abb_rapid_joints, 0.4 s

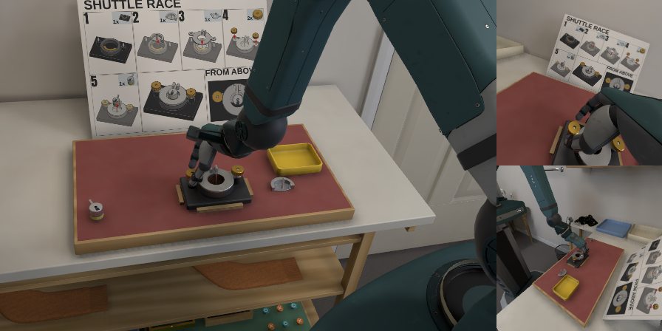R joints -1 49 116 -28 35, 613 37 78, 18 35 -92, 89 -45 0, 21, tips 15 22 124, 15 72 126, 7 43 74. Torso joints 716. Base. Camera -46 398 689, 63 -47 -62, -53 -84 9
MoveAbsJ [-0.6,48.7,116.1,-27.6,35.3], vmax, fine, tool0;
g_MoveTo 20.8;
Set_thumb [15.2,21.7,124.3];
Set_index [15.3,71.7,125.5];
Set_middle [6.7,43.3,74.0];
Set_torso [716.2];
Set_base [0.0,0.0,0.0];

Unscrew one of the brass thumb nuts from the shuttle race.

g_MoveTo 12.8;
Set_thumb [15.2,26.7,124.3];
Set_index [15.3,65.7,125.6];
Set_middle [6.6,43.6,73.3];
Set_base [0.1,0.0,0.0];
